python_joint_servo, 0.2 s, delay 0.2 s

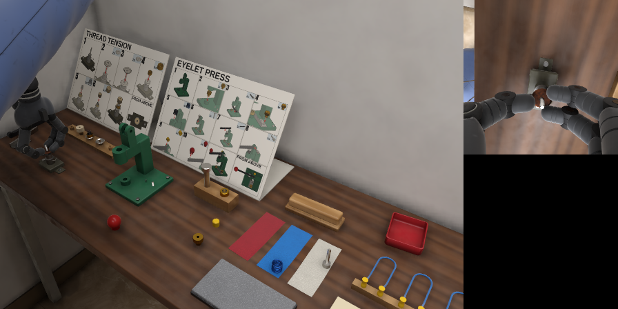R joints 114 -14 -116 102 -54 16 -161, 536 305 57, 0 0 -100, 99 14 0, 11, tips 0 -19 158, 15 17 160, -15 12 160. Torso joints 633. Base. Camera 103 -750 763, 63 51 -58, 63 -78 0
arm.servo_j([1.990, -0.252, -2.021, 1.786, -0.950, 0.281, -2.818])
arm.gripper.move(0.011)
arm.move_thumb(0.000, -0.019, 0.158)
arm.move_index(0.015, 0.017, 0.160)
arm.move_middle(-0.015, 0.012, 0.160)
torso.move(0.633)
base.move(0.000, 0.000, 0.000)

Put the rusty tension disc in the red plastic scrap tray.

arm.servo_j([1.994, -0.252, -2.017, 1.787, -0.952, 0.286, -2.817])
arm.gripper.move(0.008)
arm.move_thumb(0.000, -0.018, 0.158)
arm.move_index(0.015, 0.015, 0.159)
arm.move_middle(-0.015, 0.010, 0.159)
